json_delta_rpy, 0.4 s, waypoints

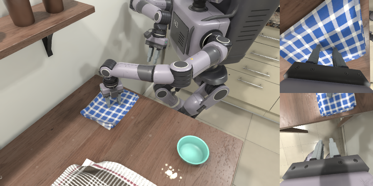R 331 141 901, 25 24 -94, 71 -70 1, 22. L 553 275 775, -1 1 -100, -98 -18 1, 42. Camera 588 935 1486, -17 -69 -70, -97 22 2

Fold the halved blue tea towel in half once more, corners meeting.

{"right": {"position": {"x": 0.9, "y": 1.1, "z": -1.2}, "rotation": {"roll": 0.3, "pitch": 0.5, "yaw": -0.5}}, "left": {"position": {"x": 2.8, "y": 4.6, "z": -5.0}, "rotation": {"roll": 0.3, "pitch": 0.2, "yaw": 0.1}}}
